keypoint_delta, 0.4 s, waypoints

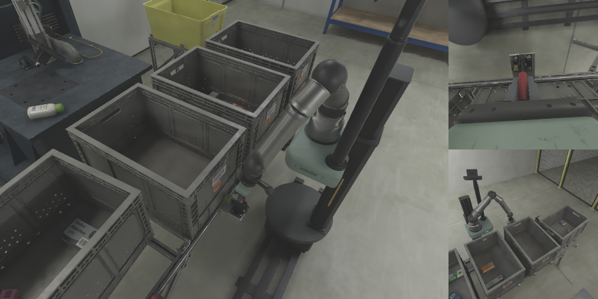R 102 939 640, -14 99 8, -52 0 -86, 18. Base. Camera 1047, 2 72 69, 100 -3 0

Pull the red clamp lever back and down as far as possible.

R545504472501501494507502504 B500500500
